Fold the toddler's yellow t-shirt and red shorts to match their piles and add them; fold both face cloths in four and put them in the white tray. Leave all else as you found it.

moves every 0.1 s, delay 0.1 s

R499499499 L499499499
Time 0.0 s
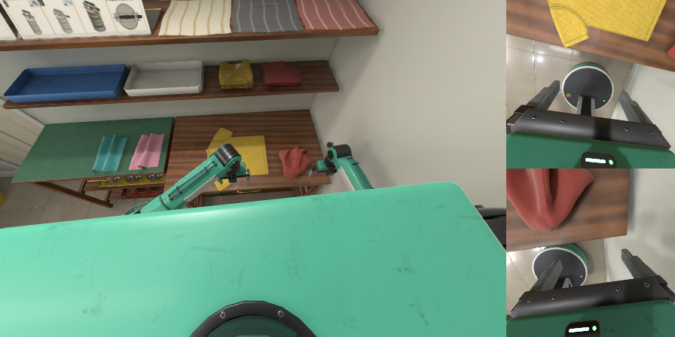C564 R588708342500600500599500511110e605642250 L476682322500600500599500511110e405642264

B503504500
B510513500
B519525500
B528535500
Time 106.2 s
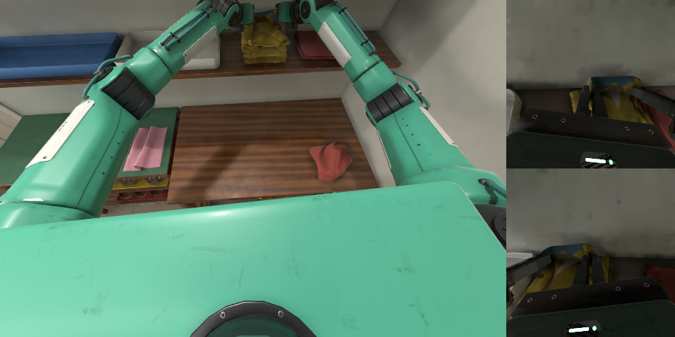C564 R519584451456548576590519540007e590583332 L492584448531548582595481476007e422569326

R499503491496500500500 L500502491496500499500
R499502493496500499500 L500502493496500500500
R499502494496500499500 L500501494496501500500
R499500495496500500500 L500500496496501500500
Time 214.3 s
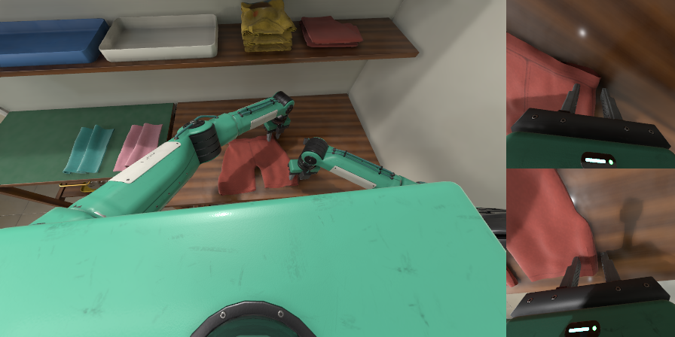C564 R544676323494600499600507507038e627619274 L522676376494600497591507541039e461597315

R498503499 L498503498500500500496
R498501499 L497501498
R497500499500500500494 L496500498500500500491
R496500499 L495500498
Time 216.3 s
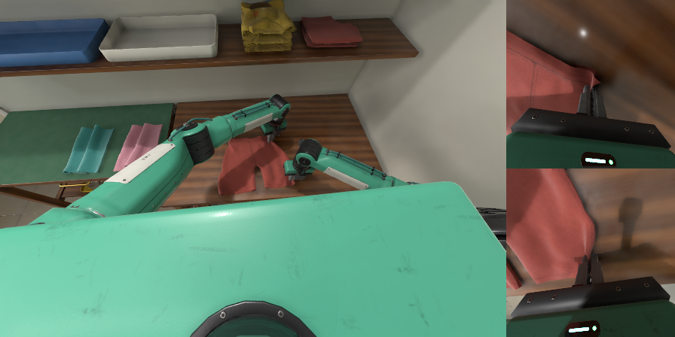C564 R540677323493600499600507507003e623622276 L518677375494600497591507541003e455599315

hold
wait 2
R496484498502499498500 L497491499502502498500
R492469498503499495500e495498515 L496481499504504495500e472497507
R489463498504499494500 L493476498505505494500
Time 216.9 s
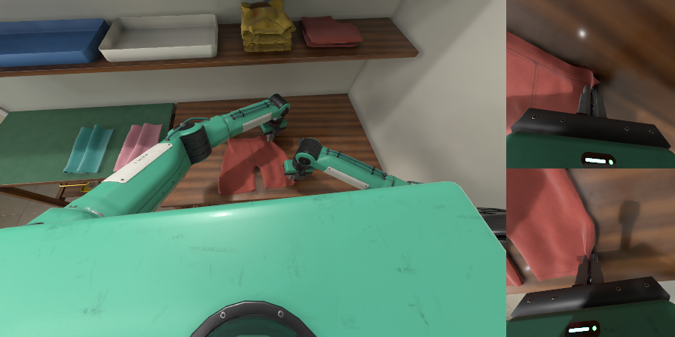C564 R538669322497600503600502509003e622622278 L517672374498600501593502537003e448599316

R487465497504499493500 L491477497504505494500
R485467497504498493500 L489479496504505495500
R481469497504498494500e478501530 L488480497504505495500
R476471496504498494500e476493540 L485481497504505494500
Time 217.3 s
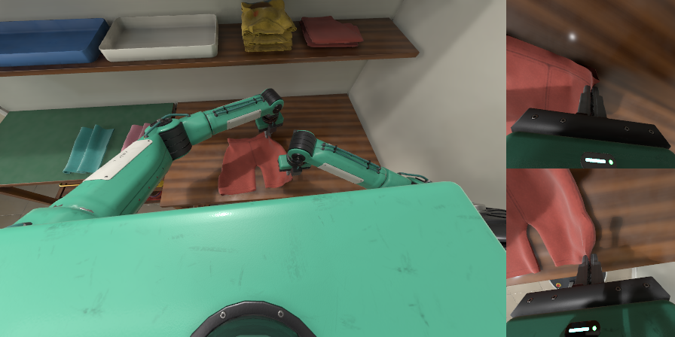C564 R533657322505600508599494511003e615622288 L513664374504600506595494531003e434598318

R474474496504499494500e474489542 L484484496503504494500
R482483497502499496500e481491528 L488490496502503497500
hold
L501499499500500500500
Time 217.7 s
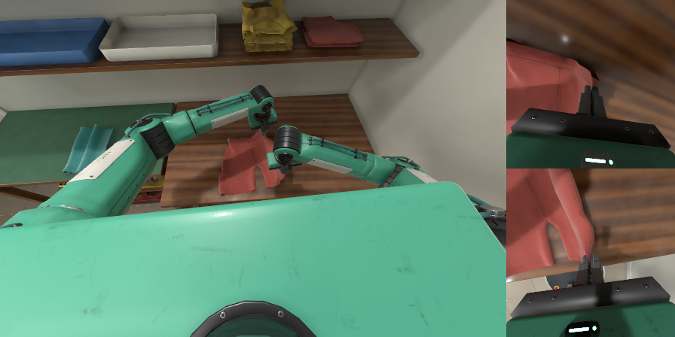C564 R526650320511599512599488512003e609619299 L509660372510599509596488527003e426598318

hold
hold
hold
R498500499
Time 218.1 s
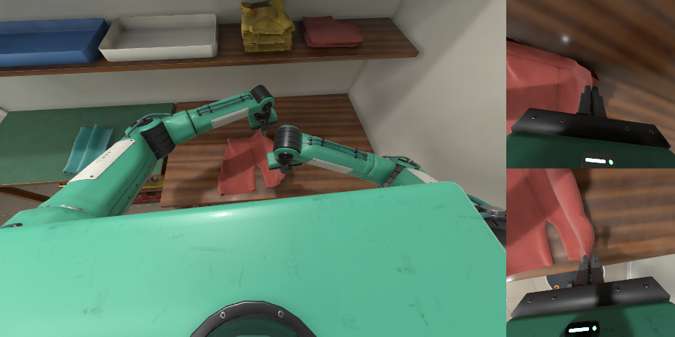C564 R526650320510599511599488512003e608619299 L509660373510599509595488527003e426598318

R498500499 L499499500
L499499500
hold
hold
R486490497502499497500e484494520 L490494498502502497500
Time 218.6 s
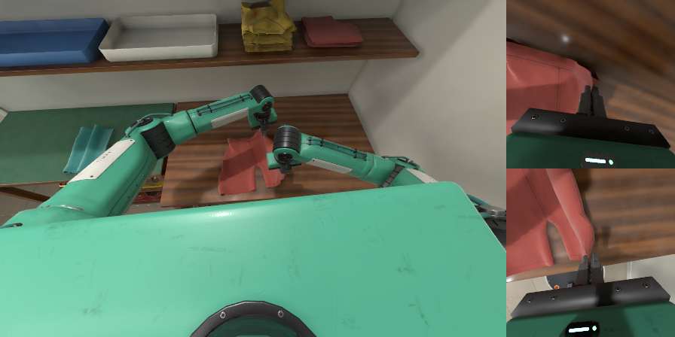C564 R526650320510599511599488512003e608620299 L509660373510599509595488527003e426598318

R472482495503499495500e469483541 L481489497504504495500
R465481494504498493500e461473551 L475489496504505494500
R466487493504498493500e461468548 L477492496504505494500
R468493493503498494500e458470541 L479494495504505494500
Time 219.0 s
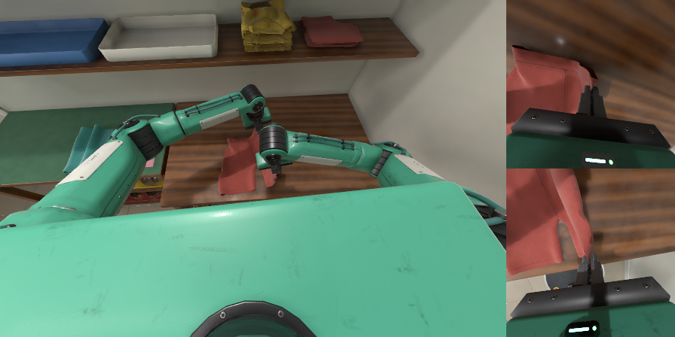C564 R513644318519597518597479513003e594610317 L501657372518597514596480520003e412598315

R467496493502498494500e455474534 L480496495504505494500
R465498493502498494500e451477529 L478498496504504494500
R463499493502498494500e449478524 L477499497504504494500
R463501493502498494500e448477520 L477501497504505494500
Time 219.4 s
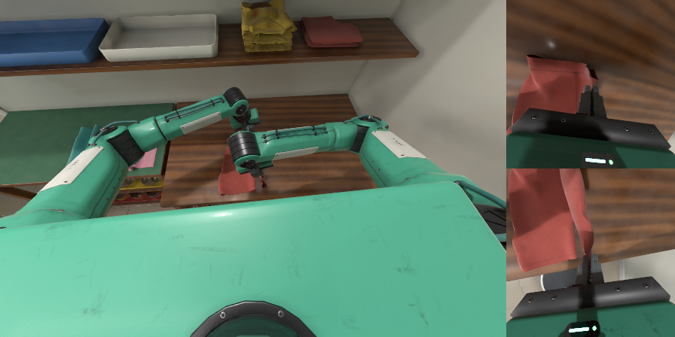C564 R499643316527594521594470515003e572600330 L492656370527595518595470513003e399600309

R464504493501498494500e448475516 L479503497503505494500
R466509494500499494500e450474512 L480506496502505494500
R468512494500499494500e451475508 L481507496503505494500
R471514494500499495500e454476505 L483507497503504494500
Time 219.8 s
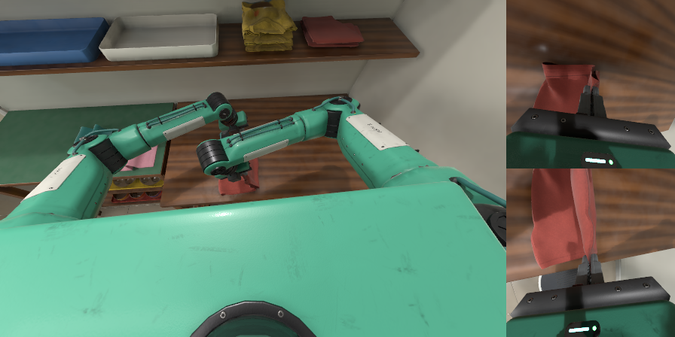C564 R486646314534591523591462516003e550589335 L484658369535592519593463505003e389602303

R475516494500499495500e458477502 L485508496503504495500
R479517495500499495500e462481499 L487509497503504495500
R482518496500498496500e466487496 L489510497502503495500
R485518497500498496500e470492494 L490511497502503495500
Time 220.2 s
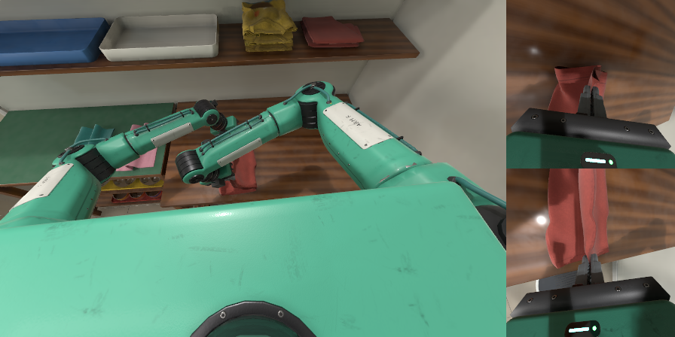C564 R475655312541588524587454518003e534581335 L477663368544587520589455498003e383604297

R486518498500499496500e474499492 L491509499503503496500
R487519498500499496500e477507490 L492510499503503496500
R489518497500499496500 L495510499503503496500
R494511498 L497507499502502497500
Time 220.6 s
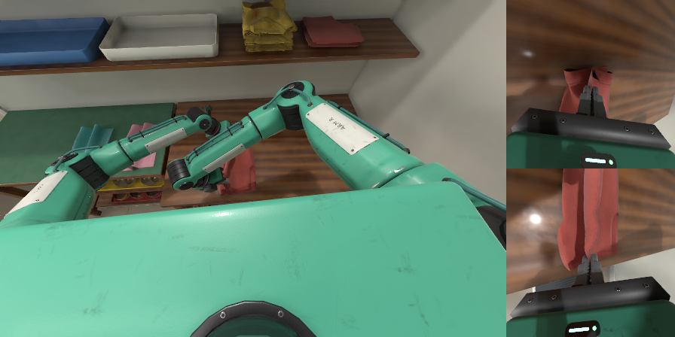C564 R469663311547585524584449519003e523583331 L474667368551583522586450492003e380606292

hold
hold
R502499499
hold
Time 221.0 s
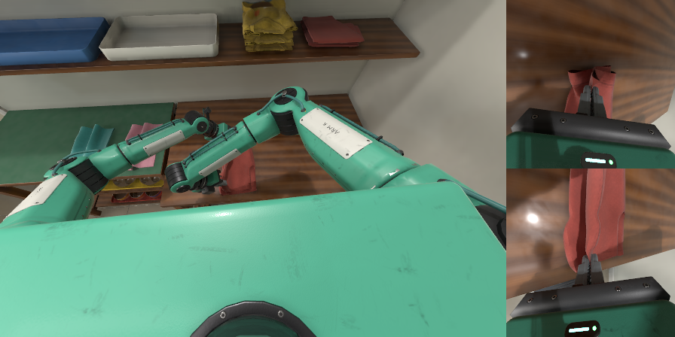C564 R468664311547585525583448519003e523584330 L473668368552583522585449491003e379607292

hold
R502499499 L502498499
R503499499 L503498499
hold
L502499499
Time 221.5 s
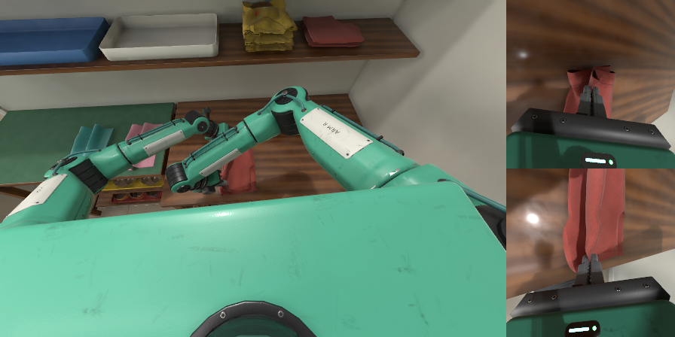C564 R469664311547585525583448519003e523584330 L474667368552583522585449491003e379607292

hold
hold
R498501499501500499500 L499500499500501498500
R494503498502500499500 L498501499499502496500
R492504498502500499500 L496502498499503495500
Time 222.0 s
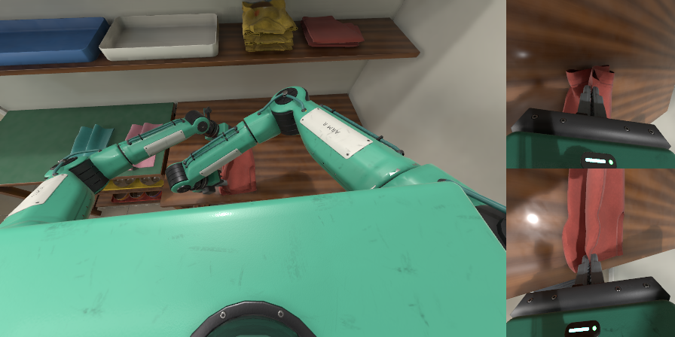C564 R468664311547584525583448519003e521584329 L473668368553582521584447491003e379607291

R492504498502500499500 L497502498500503495500
R493505498502499499500 L498502499500503495500
R494506497502499499500 L499502499500503495500
R495506498502500499500 L499503499499502495500
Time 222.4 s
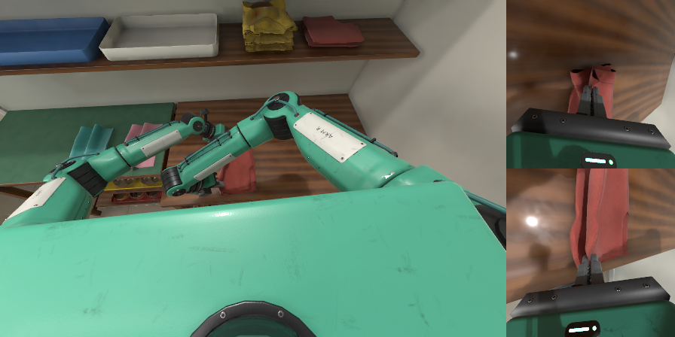C564 R464667310549583528582446518003e517586327 L472669367561577517579440487003e378609289

R496506498502500499500 L499504498499502495500
R496507498502500499500 L499504498499503495500e502503498
R496507497 L499504499500503495500
hold
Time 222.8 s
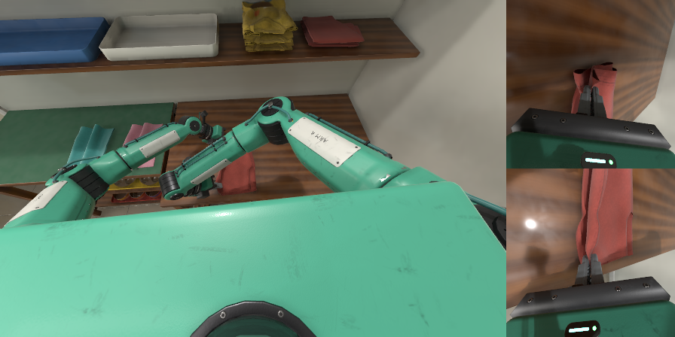C564 R462670310550581530581444516003e514588324 L471671367566574514575435486003e379611287

L501500499500500499500
R501499499
hold
R501499499501500500515 L501499499500500500514
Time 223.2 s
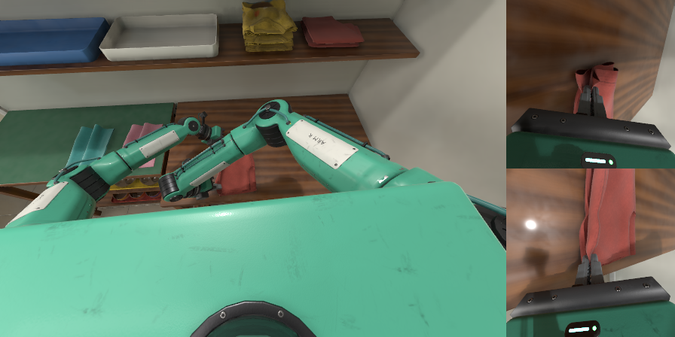C564 R462671310550581530581444516003e513589324 L471672367568572514574434485003e379611287

R500499499501500500505 L500499499500500500505
L500498499500500500505
R500499499500500500505 L500498499
R500499499 L500498499
